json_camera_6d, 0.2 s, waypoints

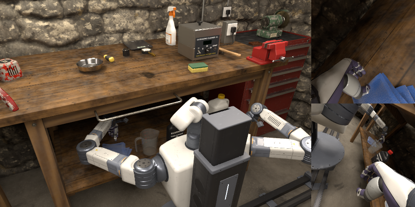R 467 208 1337, 3 86 51, -100 -2 9, 30, tips 15 24 125, 21 70 126, 4 69 125, -13 70 121, -28 72 109. L -276 236 1581, 3 92 38, 9 38 -92, 32, tips 15 -23 124, 21 -71 125, 4 -70 125, -12 -70 122, -27 -73 110. Base. Camera 1477, -2 -87 -50
{"right": {"position": [0.467, 0.208, 1.337], "rotation": [-0.091, 0.507, -0.857, -0.995, -0.021, 0.093], "gripper": 0.030, "thumb": [0.015, 0.024, 0.125], "index": [0.021, 0.070, 0.126], "middle": [0.004, 0.069, 0.125], "ring": [-0.013, 0.070, 0.121], "little": [-0.028, 0.072, 0.109]}, "left": {"position": [-0.276, 0.236, 1.581], "rotation": [0.995, -0.064, 0.074, 0.093, 0.378, -0.921], "gripper": 0.032, "thumb": [0.015, -0.023, 0.124], "index": [0.021, -0.071, 0.125], "middle": [0.004, -0.070, 0.125], "ring": [-0.012, -0.070, 0.122], "little": [-0.027, -0.073, 0.110]}, "base": [0.000, 0.000, 0.000]}

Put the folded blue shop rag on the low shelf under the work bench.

{"right": {"position": [0.467, 0.209, 1.338], "rotation": [-0.091, 0.508, -0.857, -0.995, -0.021, 0.093], "gripper": 0.030, "thumb": [0.015, 0.024, 0.125], "index": [0.021, 0.070, 0.126], "middle": [0.004, 0.069, 0.126], "ring": [-0.013, 0.070, 0.121], "little": [-0.028, 0.072, 0.109]}, "left": {"position": [-0.282, 0.241, 1.573], "rotation": [0.995, -0.061, 0.075, 0.092, 0.372, -0.924], "gripper": 0.033, "thumb": [0.015, -0.023, 0.124], "index": [0.021, -0.071, 0.126], "middle": [0.004, -0.071, 0.126], "ring": [-0.012, -0.070, 0.122], "little": [-0.027, -0.073, 0.110]}, "base": [0.000, 0.000, -0.001]}
